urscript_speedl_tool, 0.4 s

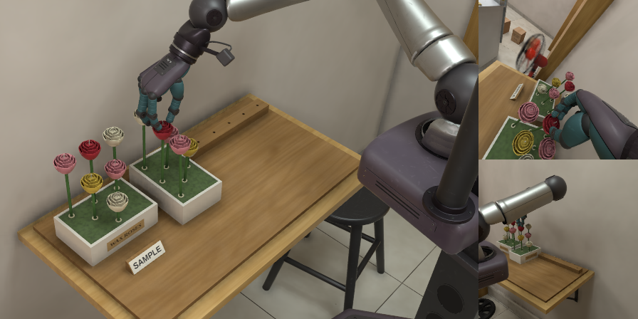R -97 831 1091, 0 100 0, -80 0 -59, 18, tips 15 30 124, 24 61 126, 7 64 125, -10 41 62, -21 39 56. Base. Camera 1848, 5 65 76, 100 -7 0

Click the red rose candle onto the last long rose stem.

speedl(in_tool([0.013, 0.008, 0.001, 0.00, 0.00, 0.00]), a=5)
rq_move(206)
set_thumb([0.000, 0.000, 0.000])
set_index([0.000, 0.003, 0.000])
set_middle([-0.003, 0.003, 0.000])
set_ring([0.000, 0.000, 0.003])
set_little([0.000, 0.000, 0.002])
set_base([0.000, 0.000, 0.000])
